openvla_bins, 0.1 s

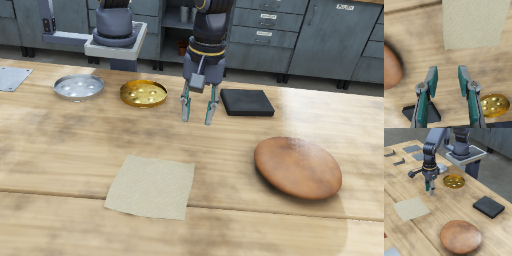R 11 -28 638, -10 80 60, -99 -16 5, 34. Camera 499, 11 -80 -59

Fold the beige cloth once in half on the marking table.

127 132 127 128 128 128 90
